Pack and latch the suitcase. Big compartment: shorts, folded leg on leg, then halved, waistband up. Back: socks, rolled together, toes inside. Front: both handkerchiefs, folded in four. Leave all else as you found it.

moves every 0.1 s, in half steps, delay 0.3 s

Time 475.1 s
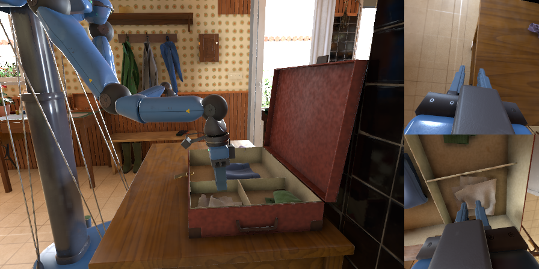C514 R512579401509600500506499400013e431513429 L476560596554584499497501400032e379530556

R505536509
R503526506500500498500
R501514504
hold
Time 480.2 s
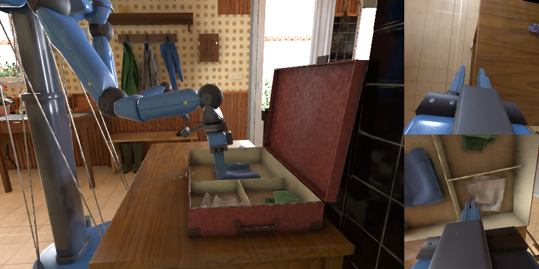C514 R512570410514599501506500400002e427516433 L476560596554584499497501400032e379530556

R463488520501498494500 L536504442
R455484523501498492500 L542504431500504500500
R452484528501498492500 L543504427500504500500
R450486528501498492500 L543504427500504498500
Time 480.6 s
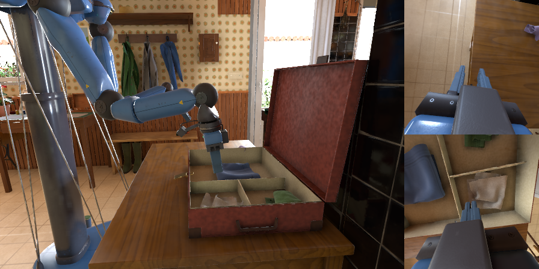C514 R509569412517599501507500400002e424518434 L480561591554584499497501400032e379530556

R450484528501498492500 L545506426
R452482528501498492500 L547506424500504498500
R452482528501498492500 L545504424
R452484528501498492500 L543504427500504498500
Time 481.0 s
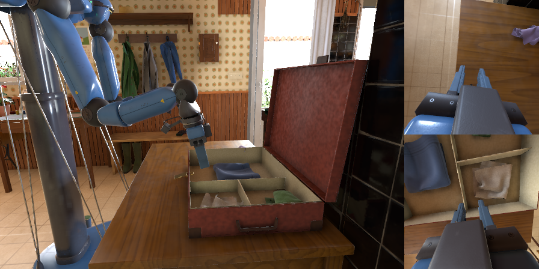C514 R498566418523597502508500400032e411524438 L490562574554584498494501400032e382530556

R450488528501498492500 L543506427
R448494530501498492500 L544510429498504500500
R445502535503496491500 L546516430
R439508540503496491500 L548524432500502498500
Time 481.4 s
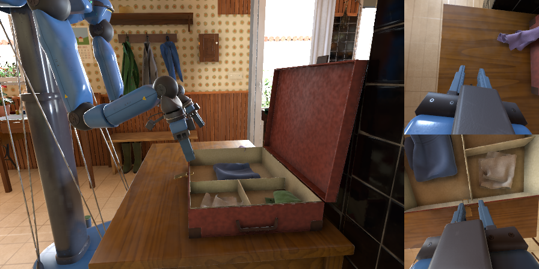C514 R487562424530595503510500400032e397528442 L501564558555583497492501400032e388529555

R439512540500496490500 L546526432500502498500
R439514540500496490500 L547526434500502498500
R439512538503496491500 L547526434500504498500
R439510538503496491500 L547528434
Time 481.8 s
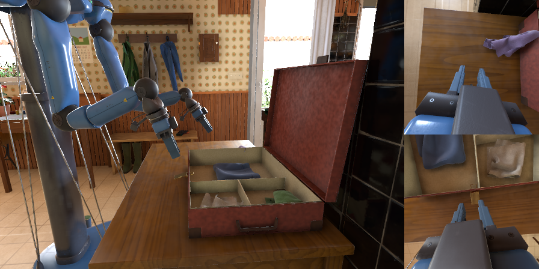C514 R474562432536593504512500401032e381530447 L511568543555583495490501401032e398527553

R439510540500496490500 L547528434
R441512539500496490500 L545524436498502498500
R454510531 L535518450
R469506521501498496500 L523514466
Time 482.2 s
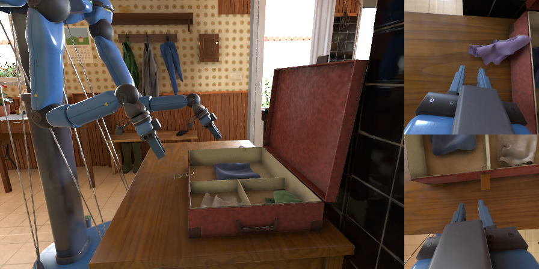C514 R461565440542590506515500401032e361527451 L522574528556583494488501401032e409523548

R483504511 L512508484
hold
L500500502
hold
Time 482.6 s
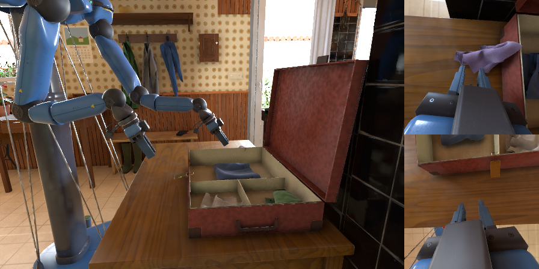C514 R452567446547588508517499401032e346522450 L529578518556582493487501401032e419518543

L502500500500500500493
L505504495500502500500
L513510490
L520518487500502500500
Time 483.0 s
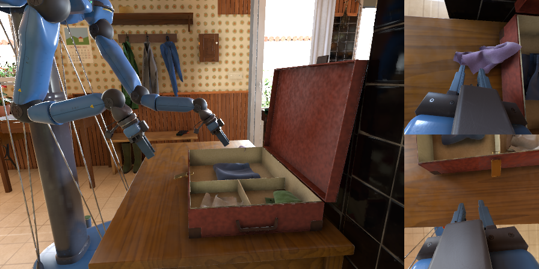C514 R452567446547588508517500401032e345522451 L529578518556582493487500401032e420518543

L522522484500504500500
L524522484
L524524484500504500500
L519528489
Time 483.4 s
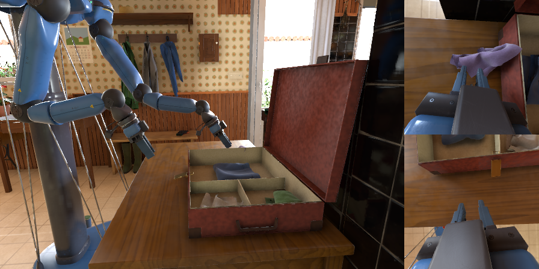C514 R452567446547588508517500401032e345522451 L533581516556582492486500401025e424515541

L513530492
L509524495
L504516497
L500508500
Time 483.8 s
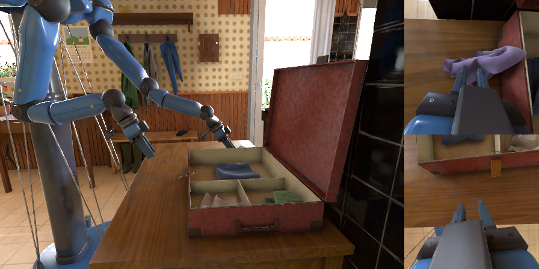C514 R452567446547588508517500401032e345522451 L537588513556582491483500401025e433508539

hold
hold
hold
L500502500
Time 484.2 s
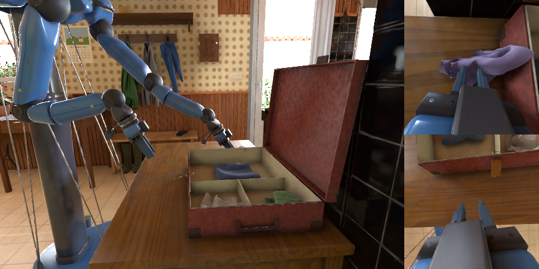C514 R452567446547588508517500401032e345522451 L538591512556582491483500401025e439502537

hold
L500500500
L500502500
hold
L500500500
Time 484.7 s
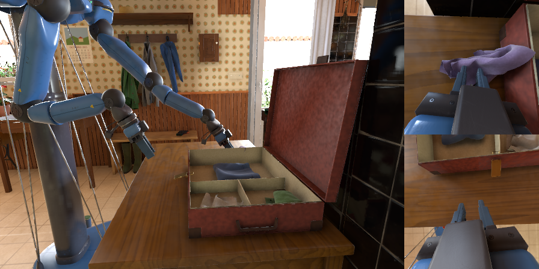C514 R452567446547588508517500401032e345522451 L538591512556582491483500401025e439502537

hold
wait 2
L500500500
L500502500
hold
